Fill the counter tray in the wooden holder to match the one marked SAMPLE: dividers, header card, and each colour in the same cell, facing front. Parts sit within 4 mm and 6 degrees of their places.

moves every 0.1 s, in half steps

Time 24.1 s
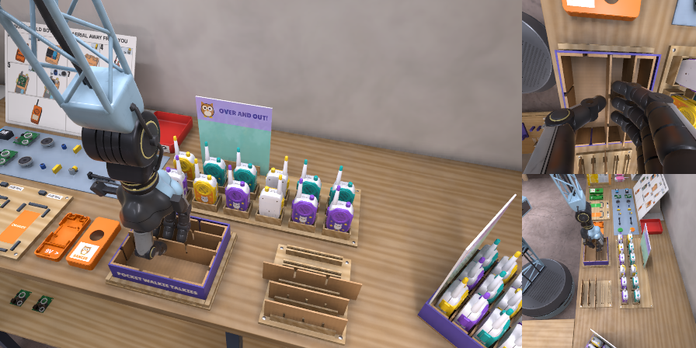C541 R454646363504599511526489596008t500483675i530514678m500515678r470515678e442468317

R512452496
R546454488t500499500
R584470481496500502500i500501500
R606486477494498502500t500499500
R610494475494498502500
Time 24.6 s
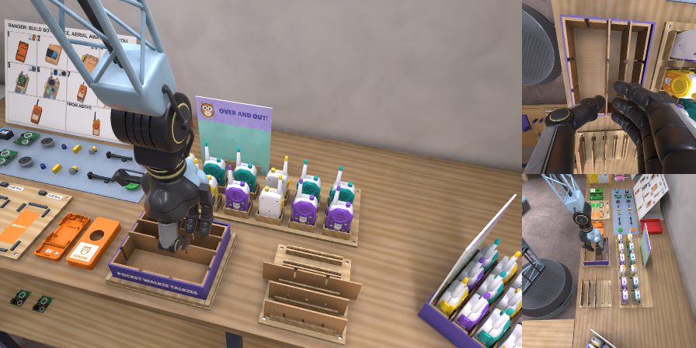C541 R470637359503600509525491596010t500482676i530516678m500516678r470516678e453462308

R608498475494500502500
R608500475494500502500
R608500475494500502500
R608502475
R608502475496498500500
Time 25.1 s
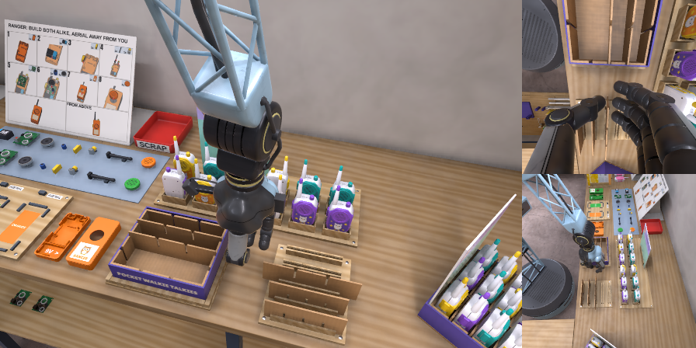C541 R499637352501600504525496597010t500482676i530516678m500516678r470516678e474465300

R608502475494498500500
R602514477494500500500
R590528479496500500500
R556540488
R522540496
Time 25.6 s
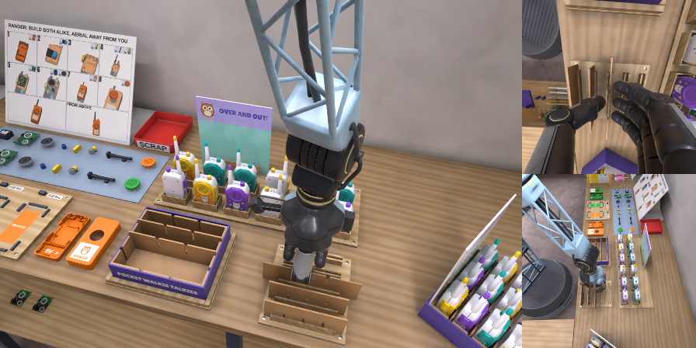C541 R523642347500600500524500597010t500482676i530516678m500516678r470516678e489474297

R500528500
R498512500
hold
R500500500
hold
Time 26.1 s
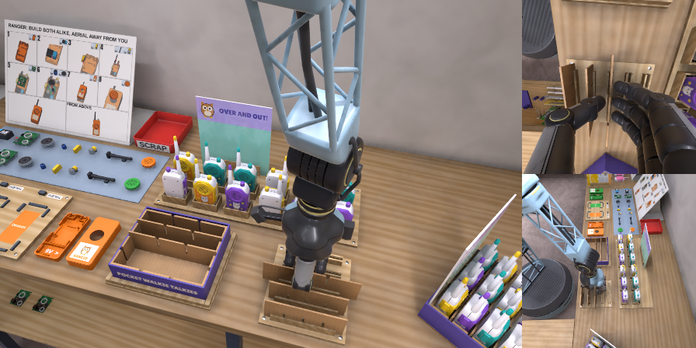C541 R523646347500600500524500597010t500482676i530516678m500516678r470516678e490476299

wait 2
R498500502t500503500i500497500m500497500r500497500
R498500504500502500500t500504500i500496500m500496500r500495500
Rt500504500i500496500m500496500
Rt500504500i500495500m500496500r500495500
Rt500504500i500495500m500496500r500495500
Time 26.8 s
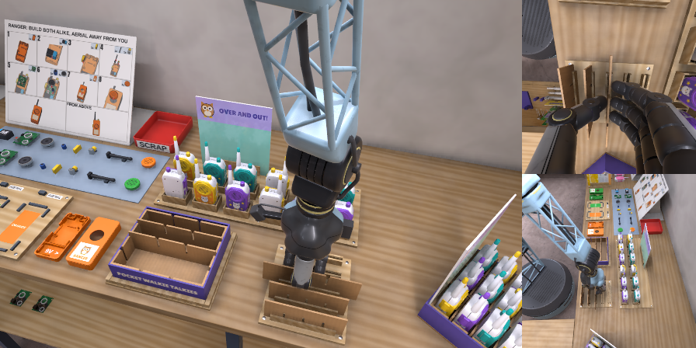C541 R523646347501600500525500597002t500486676i530512678m500512678r470511678e490476299

Rt500504500i500495500m500496500
R500498500t500505498i500498499m500498499r500498499
R500494500t500515492i500494496m500493496r500493496
R500476500t500525486i500488494m500488494r500487493
R498452500t500527485i500487494m500487494r500485493
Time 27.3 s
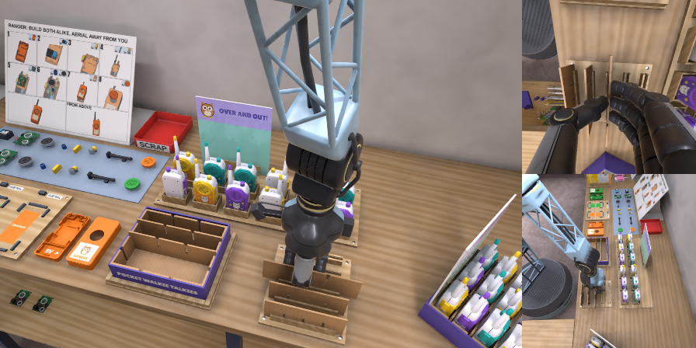C541 R523644347501600500525500597000t500488675i530509677m500509677r470509678e489475298

R486430500i500486494m500487494
R470422502t500525486
R440438504502500498500m500486494
R416460509504498498500
R404480509504498498500
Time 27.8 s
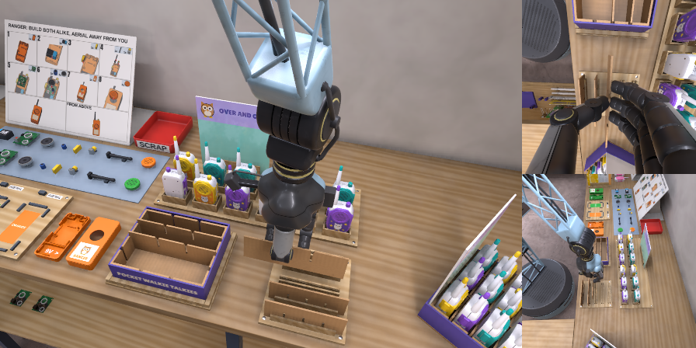C541 R511628348502600502524497597000t500489675i530509677m500509677r470509678e477461293

R402490509502500496500
R400496509502500496500
R398496509504500498500
R400494507504500498500
R400494509502500496500
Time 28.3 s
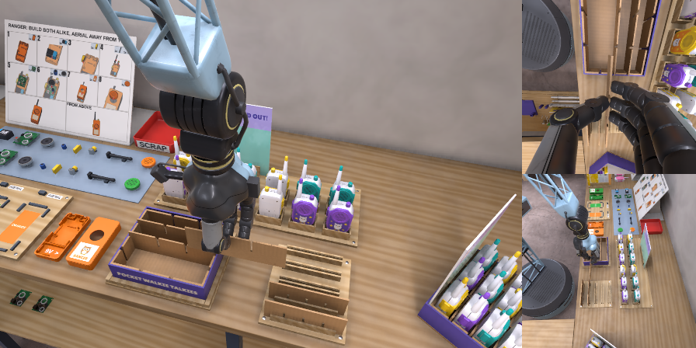C541 R484626351505600505524493597000t500489675i530509677m500509677r470509678e458455296

R398494511502498496500
R398496509504498498500
R404504507504500498500
R412512509
R436522506
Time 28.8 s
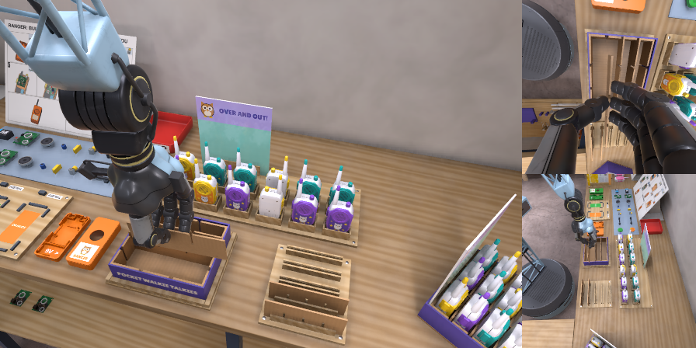C541 R457626353508599508523490597000t500489675i530509677m500509677r470509678e437452301

R470526502500500500500
R492520500
R498510500
R500504500
hold
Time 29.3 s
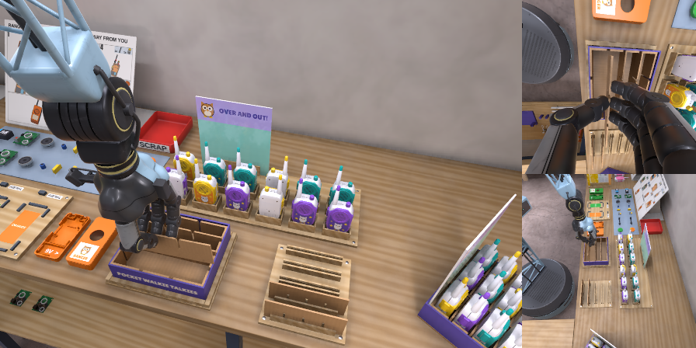C541 R453631354508599508523490597000t500489675i530509677m500509677r470509678e435455305

hold
hold
hold
R496502500500500498500
R492504502498500498500
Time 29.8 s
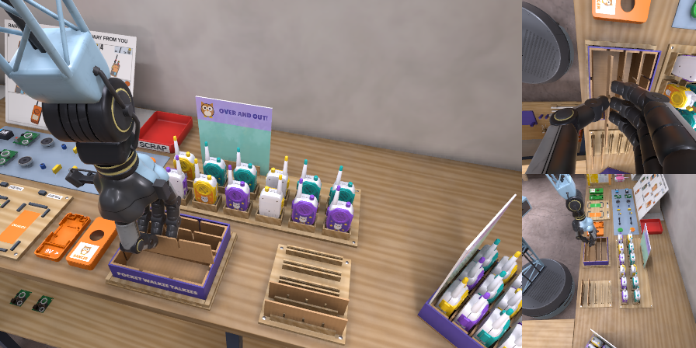C541 R453631354509599508523490597000t500489675i530509677m500509677r470509678e434455305

R490506502
R492508502
R494508502
R496508502
R498510500
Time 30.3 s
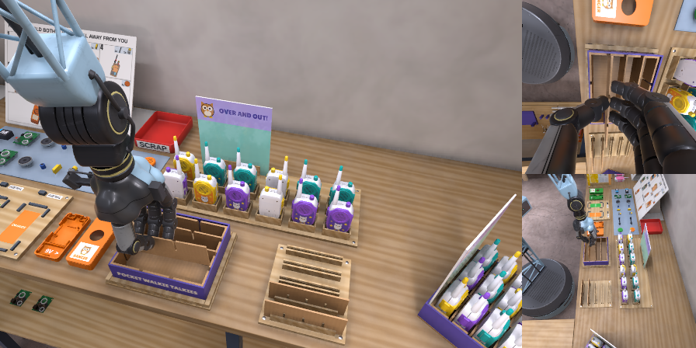C541 R451633355509599507523491597000t500489675i530509677m500509677r470509678e432457307

R500512500
R498510500
R498510500
R500512500500500502500
R502516500502500504500
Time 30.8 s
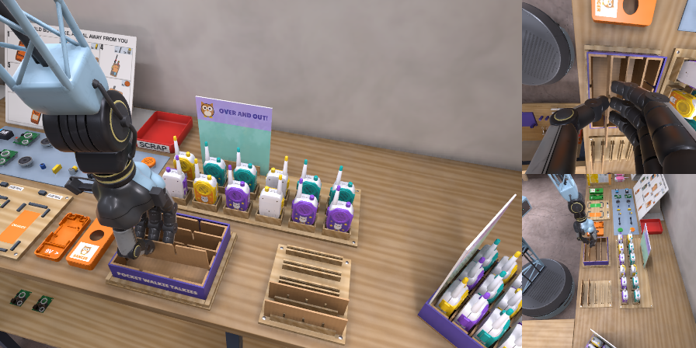C541 R451637355508599507523491597000t500489675i530509677m500509677r470509678e432459310

R506524498502500506500
R506530498502500506500
R504532500502500506500
R504530498500500506500
R502524498
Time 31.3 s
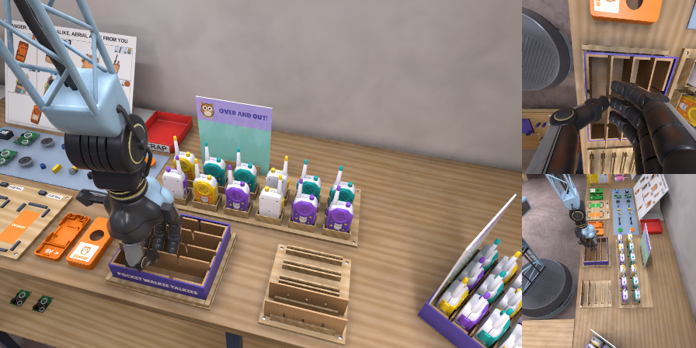C541 R452644354503600508524491597000t500489675i530509677m500509677r470509678e441464314

R502518498
R500510500
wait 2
Rt500519491i500489496m500490496r500488495
Rt500506498i500496499m500496499r500496499
Rt500499500i500501500m500501500r500501500
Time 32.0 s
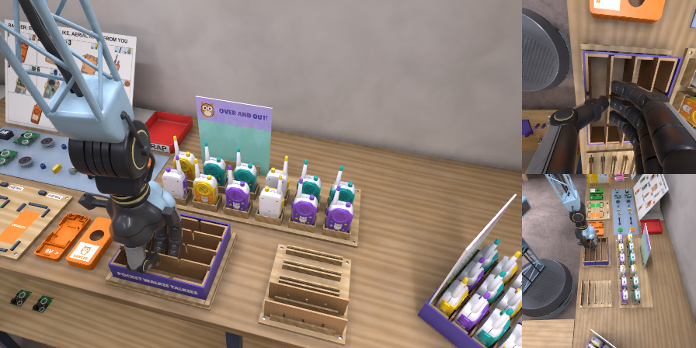C541 R452646354503600509524491597000t500488675i530510678m500510678r470510678e443466315

hold
Rt500500499
Rt500499500i500501500m500501500r500501500
Rt500497500i500503500m500503500r500503500
Rt500497500i500504500m500504500r500504500
Ri500502500m500502500r500503500
Ri500502500m500501500r500502500
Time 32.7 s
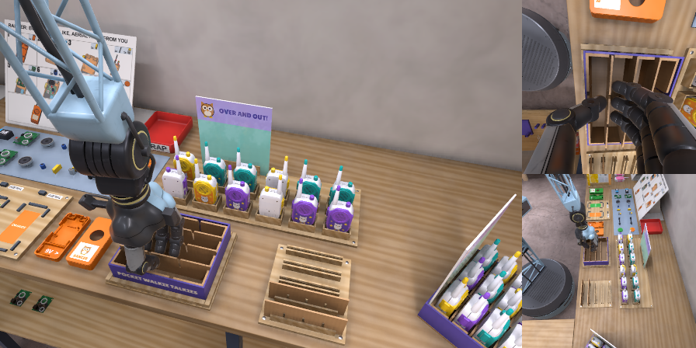C541 R452646354503600508524491597005t500485675i530513678m500514677r470513678e443466315

R500496500
R500476500
R502452496m500501500r500501500
R518438476t500499500i500501500m500502500
R534440458t500498501r500501500
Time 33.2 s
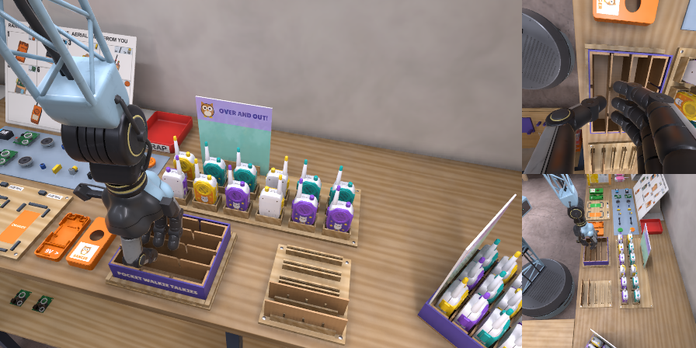C541 R453638352503600509524491597007t500484675i530515678m500515677r470515678e443459308

R538456456
R532476464m500501501
R518492480
hold
hold
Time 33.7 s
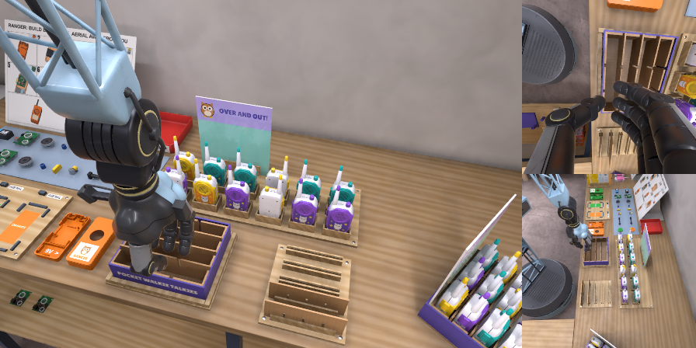C541 R460631345503600509524491597011t500482676i530516678m500516678r470516678e448454299

hold
Rt500496502i500506502m500503501r500506502
Rt500478507i500522506m500521506r500525506
R500500498t500451507i500570501m500548506r500573500
Rt500438501i500594483m500559500r500594482
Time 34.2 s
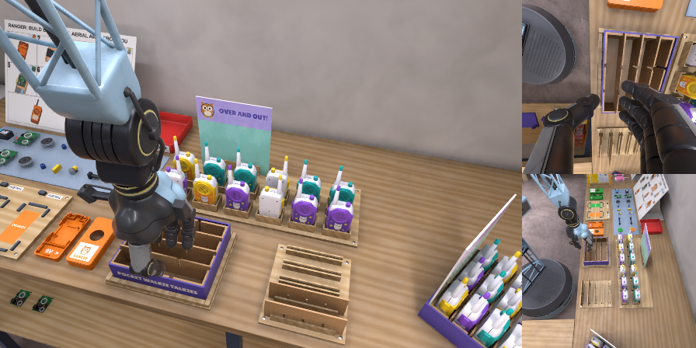C541 R460631345503600508524491597051t500463682i530542685m500537685r470545685e448454299

Rt500447495i500575478m500553494r500577475
Rt500467493i500544477m500532493r500541478
Rt500480493i500519487r500516489
Ri500510493r500507494
Rt500495498
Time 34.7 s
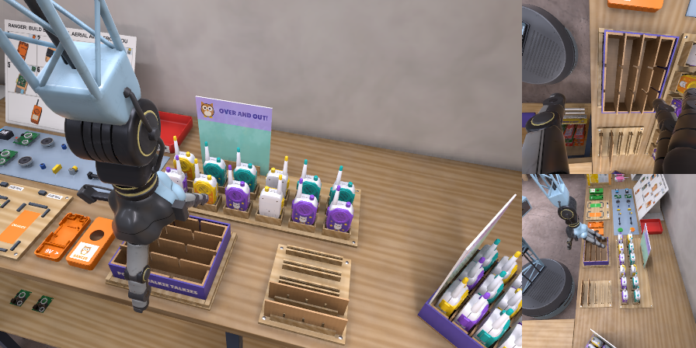C541 R460631345503600508524491597152t500409677i530624658m500590679r470623658e448454299

R504500500t500502499i500501499m500497499
R512500500t500507500m500493500
R518500498t500509500m500491500
R524502498t500510500m500491500
R530502496t500510499m500490499
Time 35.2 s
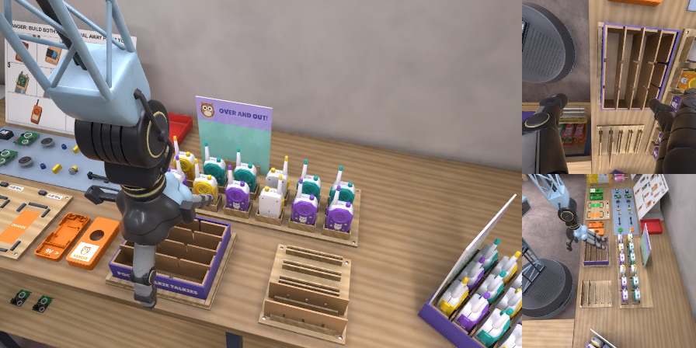C541 R463632344503600508524491597139t500417676i530622659m500580679r470623659e450454299

R536502496t500508499m500490499
R540500496498500500500t500507500m500490500
R544502496t500506500m500490500
R544502496t500507500m500489500
R544502496498500500500t500507500m500488500
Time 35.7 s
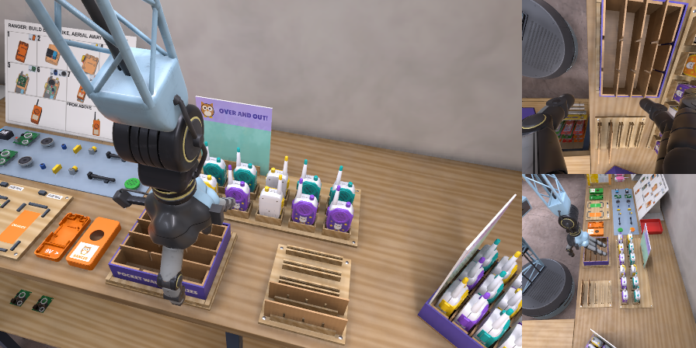C541 R474632343503600507524492597112t500428676i530622659m500564678r470623659e458455297

R544502496t500508500m500488500
R544502494498500502500t500508500m500489500
R546502494t500509500m500489500
R546502496498502500500t500509499m500489500
R542502496t500509499m500488500
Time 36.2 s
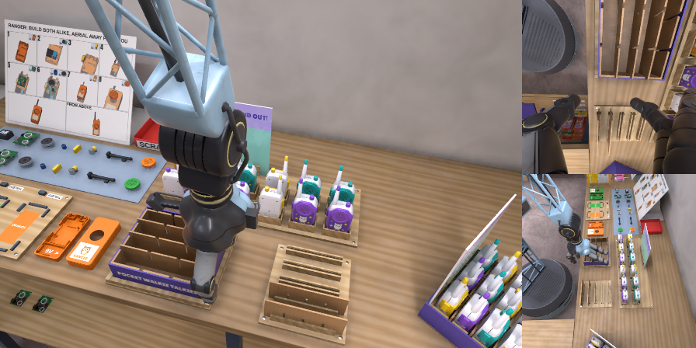C541 R486633342502600505524494597084t500439676i530622659m500547678r470623659e467457295

R542502496498500500500t500509500m500488500
R546502494t500509500m500488500
R546502496498500500500t500510500m500488500
R544502498498500500500t500511500m500488500
R542502496496500502500t500512500m500488500
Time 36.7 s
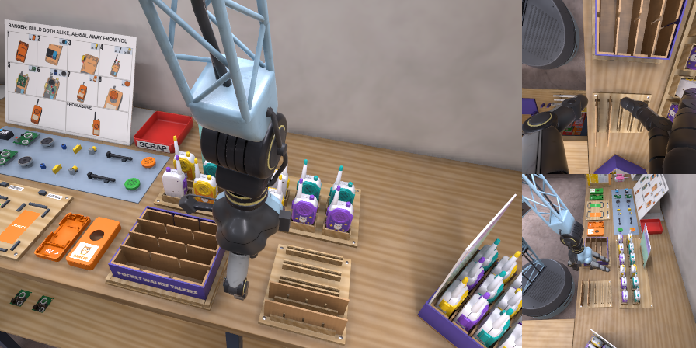C541 R498633341501600503524496597053t500453676i530622659m500529678r470623659e475460292

R546502496t500512500m500489500
R544502494t500512500m500495500
R544502496498500500500t500512500m500496500
R544504494t500512500
R544506496498500500500t500512500
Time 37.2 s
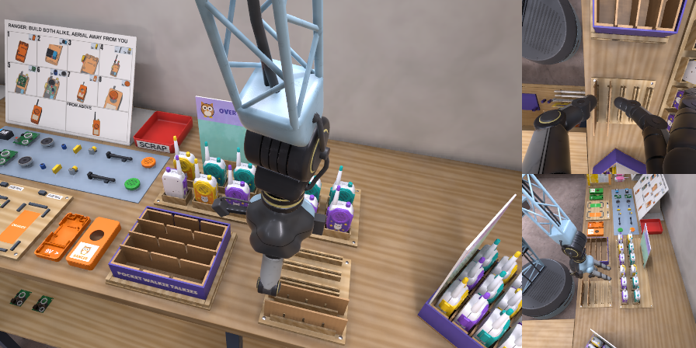C541 R510634339500600501524499597026t500469676i530622659m500519678r470623659e482463290

R542508496t500502500m500498500
R540514496t500506498i500500499m500488496r500500499
R536522496t500501500i500502498m500499500r500502498
R526528498t500504500m500502500
R512532500t500503501m500506502
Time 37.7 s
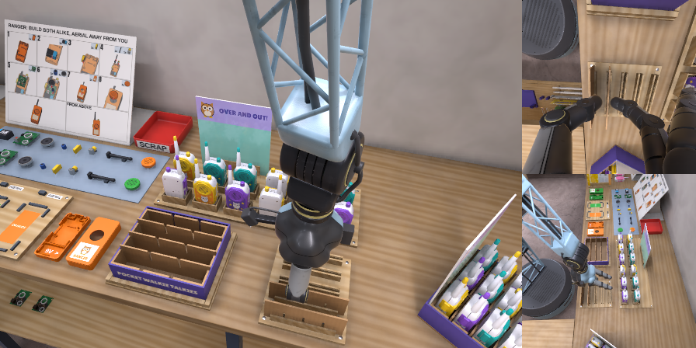C541 R520639338500600500524500597015t500476675i530621661m500514677r470621660e490468290

R504532500t500504501
R500528498t500506498i500502498m500489496r500501499
R500520500t500502500i500505496m500501500r500504496
R500512500
R500508500498500500500i500503497m500506502
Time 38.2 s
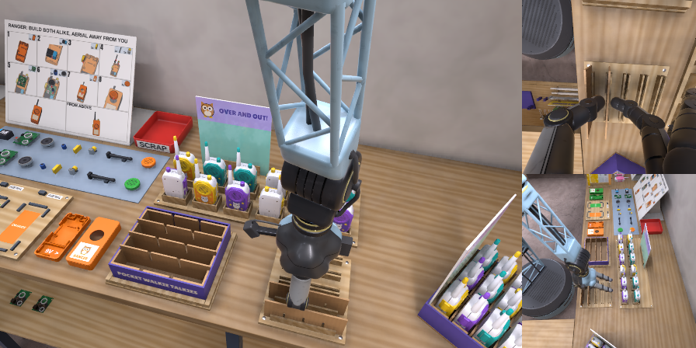C541 R520646338500600501524499597011t500481675i530624658m500515677r470622660e492473293

Ri500501499
R498504500500500500500
hold
hold
hold
R500500498t500504500m500497500r500503497
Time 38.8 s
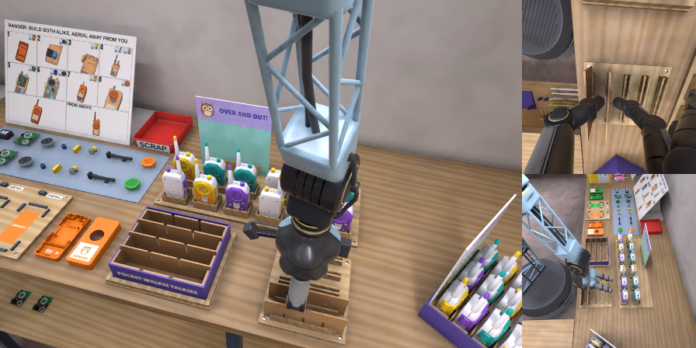C541 R520647338500600500524500597013t500480676i530625657m500517678r470622660e492474294

R500500496500502500500t500505500m500495500
Rt500505500
Rt500505500m500495500
Rt500505500m500495500
Rt500505500m500495500
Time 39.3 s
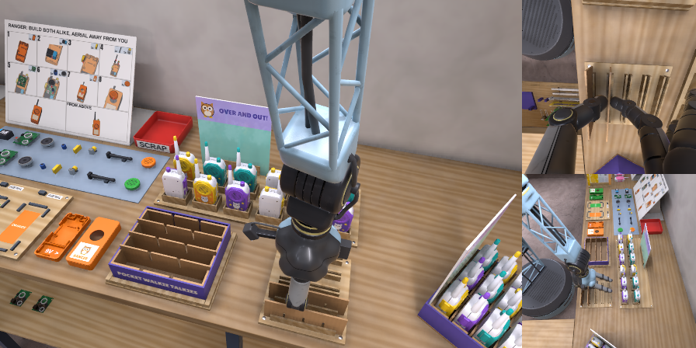C541 R520647338500600500525500597001t500487676i530625657m500511678r470621660e492474294

R500498500t500504498i500499501m500493497r500503497
R500492500t500514493i500495505m500477488r500500499
R500472500t500524487i500493506m500464477r500497503
R496448500500498500500t500526485i500492506m500460474r500494505
R482428504500488500500t500526485i500491507m500460474r500494505
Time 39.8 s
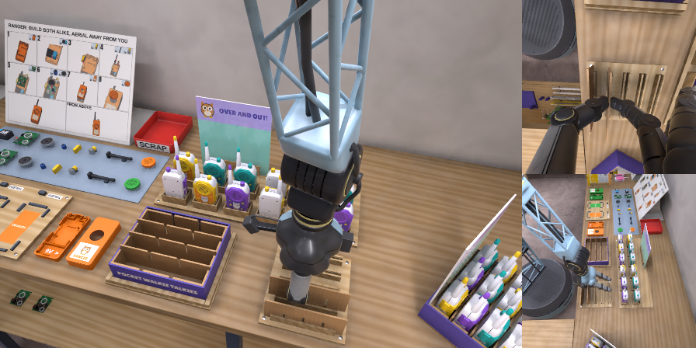C541 R520641338500600500524500597000t500489675i530616664m500509677r470617664e490469291

R462420510502474500500i500494504r500493505
R434438518502456500500i500497502
R414464525502442500500i500499500r500496503
R404486531502434500500r500495503
R402494531504434500500
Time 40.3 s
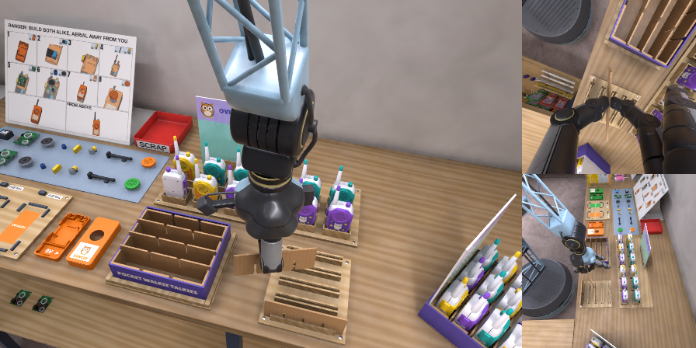C541 R502627343500600503481498598000t500490675i530604673m500509677r470608670e480458285

R402494529504434502500i500504497r500499501
R404494531504434502500r500497501
R404494531502434502500
R402494531502434504500
R402494531502434504500r500495502
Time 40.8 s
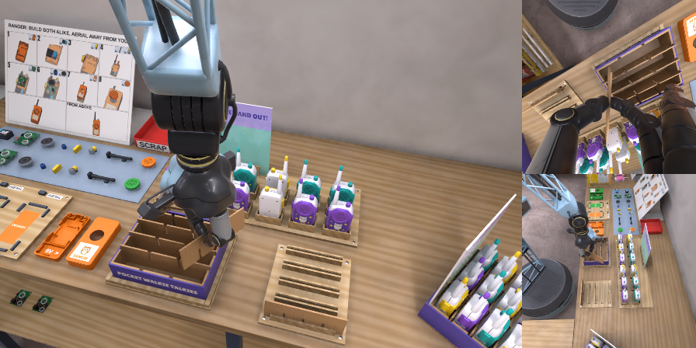C541 R475625352497600505426494567000t500490675i530602674m500509677r470603673e476457288

R404496529504436504500r500494503
R404502531502442504500t500525486r500494503
R410510529502450504500r500495502
R436522520502468504500
R466528510500488502500
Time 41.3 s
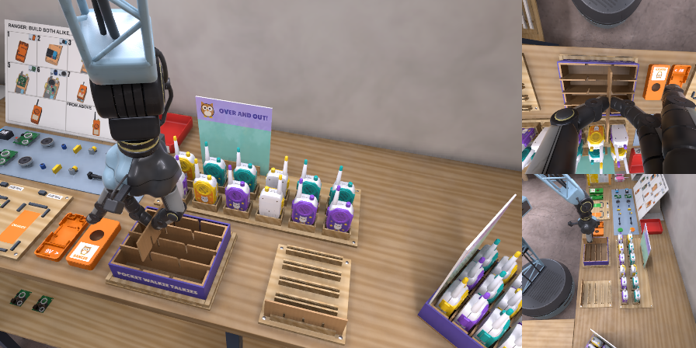C541 R451627359492600504403491524000t500490675i530602674m500509677r470595676e475462295

R488520504
R496510502
R500504500
hold
hold
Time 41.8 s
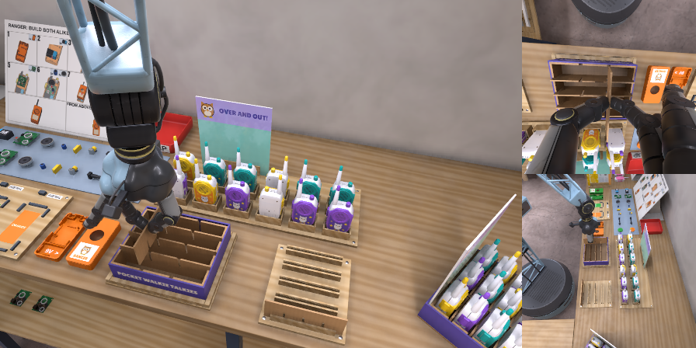C541 R450630360492600503403491524000t500490675i530602674m500509677r470594676e474464298

hold
hold
R500504500500502498500
R498506500500502496500
R496508500
R498508500
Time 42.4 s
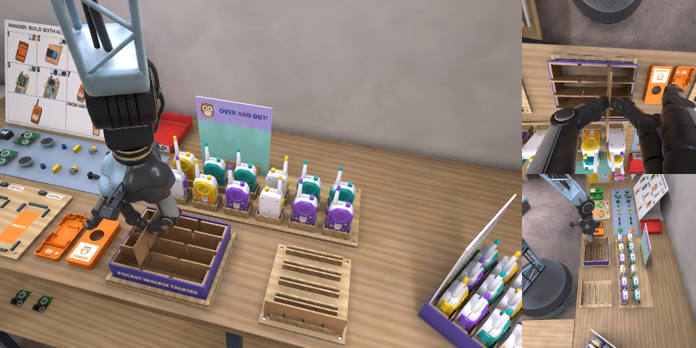C541 R449631360493600503403493525000t500490675i530602674m500509677r470594676e472464299

R502512500
R502512500
R500512500
R500512500
R500514500
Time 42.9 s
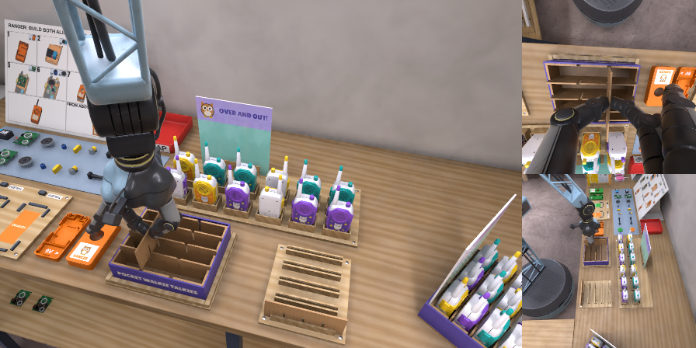C541 R450635360493600503403493525000t500490675i530602674m500509677r470594676e472466302

R500516498
R500518498
R498518498
R500518500
R500522500
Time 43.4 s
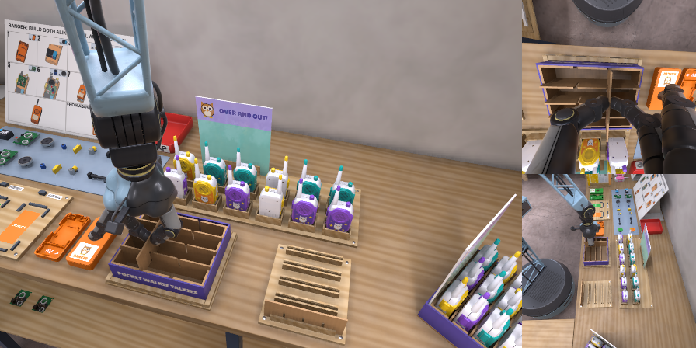C541 R449640360493600503403493525000t500490675i530602674m500509677r470594676e472469305

R500526498
R500528498
R500524500
R500520500
hold
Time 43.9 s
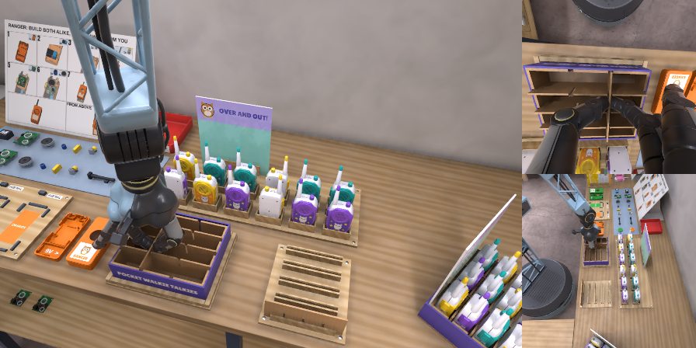C541 R449646360493600503403493525000t500490675i530602674m500509677r470594676e471473310

R500502500
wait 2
Rt500513494i500503498m500478489
Rt500501500i500501500m500499500
Rt500499500m500501500
hold
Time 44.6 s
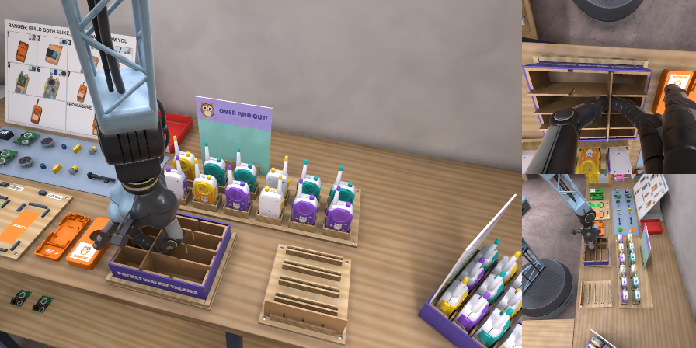C541 R449646360493600503403493525000t500488675i530602674m500512678r470594676e471473310

Rt500499499
Rt500499500m500500499r500502499
Rt500494500i500505497m500504500r500507497
Rt500492501i500513491m500507500r500516491
Rt500492501i500515489r500517490
Rt500496501i500510493m500503501r500516490
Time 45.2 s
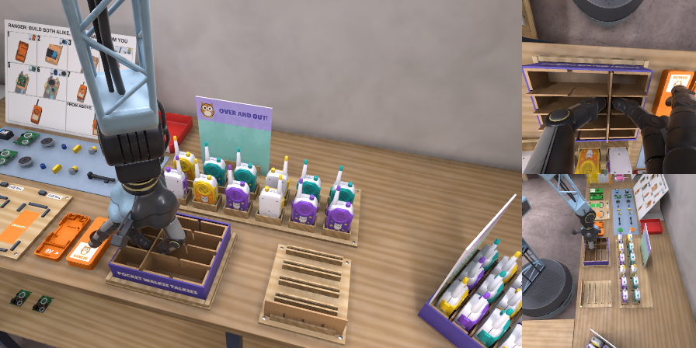C541 R449647360493600503403493525012t500481675i530612667m500517678r470608669e471473310

R500486498t500499500i500511491r500512491
R504462498i500508493r500510492
R526452488500508500500r500508494
R562460472500520500500i500505496r500504497
R586476461498536500500i500503497r500502498
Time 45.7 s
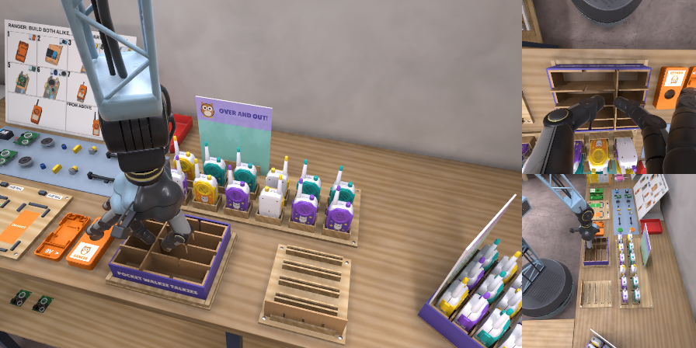C541 R455638357494600504405493531014t500480675i530620661m500518678r470624658e474467302

R592490457498552498500i500505496r500501499
R588498459498564498500
R588500461498568498500
R590500459496568498500
R590500457496566498500
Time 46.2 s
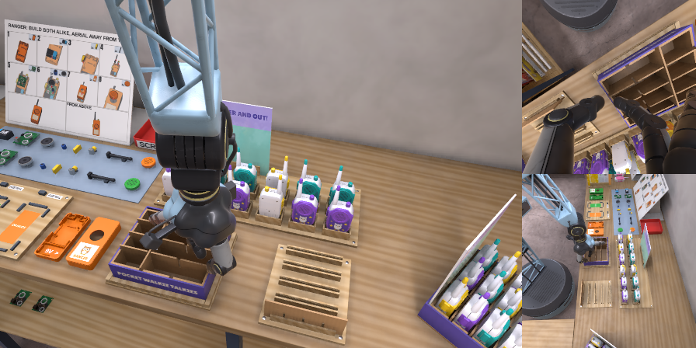C541 R480637346498600504438495578014t500480675i530625657m500518678r470625657e478463294

R588500459496566498500
R588500461496566498500
R590498461496566498500
R588500459496566500500
R588508459498562500500
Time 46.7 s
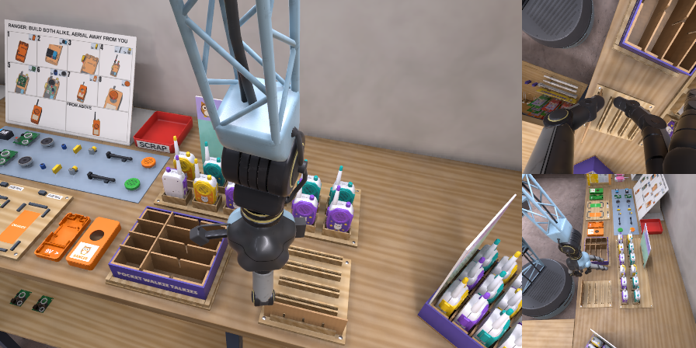C541 R504637334500600501497499600014t500480675i530625657m500518678r470625657e483463289

R586522461498552500500
R566534470498534500500
R532542486498514500500
R508536496
R500520502
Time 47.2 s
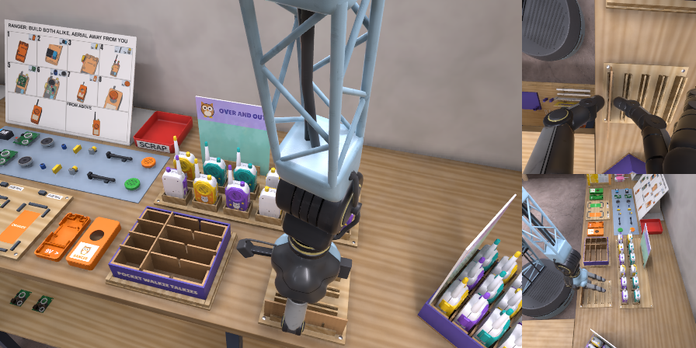C541 R518646328499600500524500597014t500480675i530625657m500518678r470625657e492470290

hold
hold
R498500500
hold
hold
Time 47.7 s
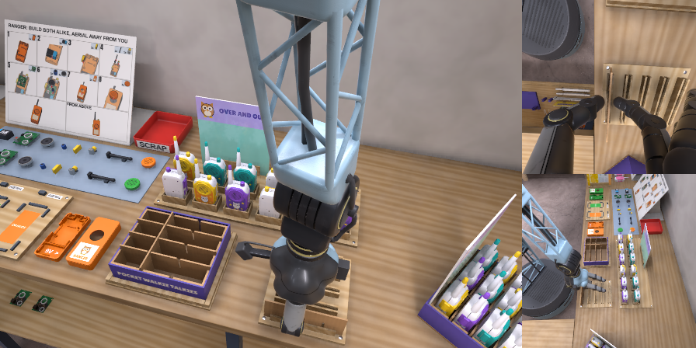C541 R518647328500600500524500597014t500480675i530625657m500518678r470625657e492471291

hold
Rt500503500m500496499
R502498500t500504500m500494499
R502498500500502500500m500494500
Rt500504500m500495500
Rt500504500m500495500
Rt500504501m500495500
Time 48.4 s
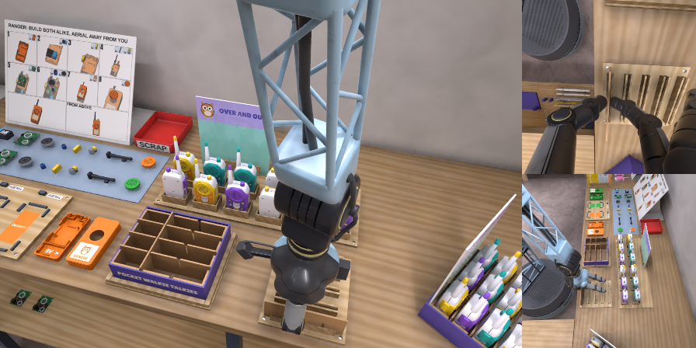C541 R518646328500600500525500597002t500485675i530625657m500511678r470625657e492471291

R500498498t500504500
R500492498t500508496i500497503m500485493r500497503
R500472500t500518490i500493506m500470482r500493506
R496450502500502500500t500526485i500493506m500459472r500493506
R484430508500512498500i500492506m500461473r500492506
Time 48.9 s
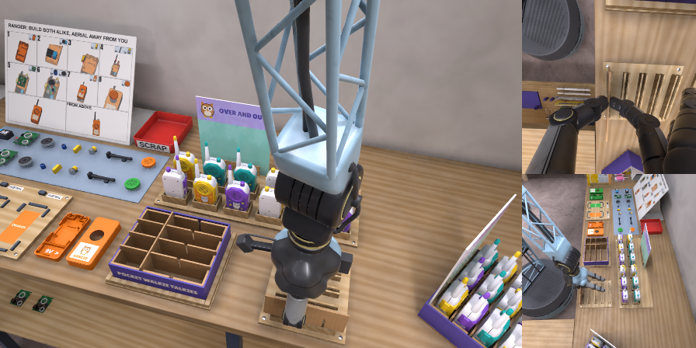C541 R518641328500600500525500597000t500488675i530619662m500508677r470619661e489466288

R472422518502526498500t500525486i500492506m500460474r500492506
R452438534502544500500i500492506r500492506
R438464542502558500500i500492505r500492505
R434484546502560498500i500492505r500492505
R436490546502558498500i500492505r500492505
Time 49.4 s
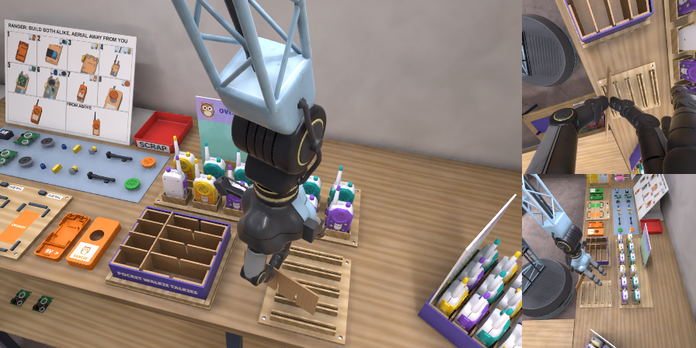C541 R505627337502600502563497578000t500489674i530607670m500508677r470607670e470456291

R438494542502554498500i500492505r500492505
R438496542502552498500
R438496542500552496500
R440494540500552496500
R442496540500552496500
